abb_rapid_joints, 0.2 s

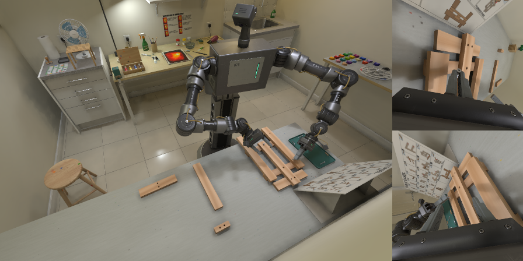R joints 66 30 -96 118 -18 -45 -25, 506 9 147, 53 63 -57, -8 -63 -77, 68. L joints 82 47 -118 98 -13 0 -35, 574 200 83, 35 -61 -71, 3 -75 66, 5. Torso joints 787. Base. Camera 1031 -510 975, -67 15 -73, 23 97 -2
T_ROB_R: MoveAbsJ [65.8,30.2,-95.5,118.3,-17.8,-44.7,-24.6], vmax, fine, tool0;
T_ROB_R: g_MoveTo 68.4;
T_ROB_L: MoveAbsJ [81.6,46.8,-117.9,98.2,-13.4,0.0,-34.8], vmax, fine, tool0;
T_ROB_L: g_MoveTo 5.3;
Set_torso [786.8];
Set_base [0.0,0.0,0.0];

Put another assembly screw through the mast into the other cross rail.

T_ROB_R: MoveAbsJ [65.9,30.2,-95.5,118.3,-18.0,-44.7,-24.4], vmax, fine, tool0;
T_ROB_L: MoveAbsJ [81.7,44.6,-120.2,95.2,-7.9,5.8,-56.3], vmax, fine, tool0;
T_ROB_L: g_MoveTo 0.0;
Set_torso [786.0];
